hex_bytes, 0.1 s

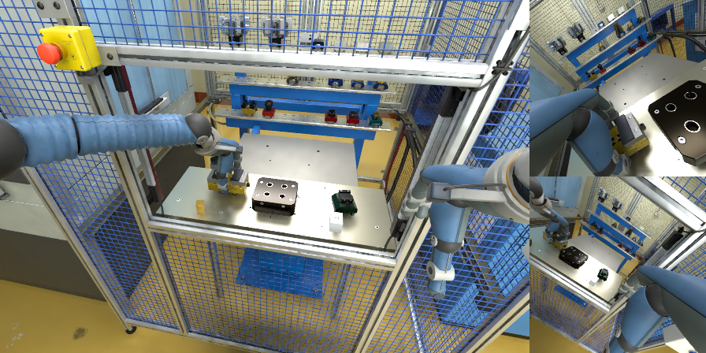R 301 417 347, 0 100 0, 20 0 98, 154, tips 26 -17 196, 37 167 198, 7 168 200, -22 168 194. L -132 630 810, 0 100 -1, -19 -1 -98, 73, tips 27 -25 198, 42 -124 200, 11 -124 199, -18 -65 98. Camera 1607, 0 60 80, 100 0 0

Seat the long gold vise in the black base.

80080080080080080000080080080080080080080080080080080080085B81878A800800800C638008008008008008008008008008008007EC
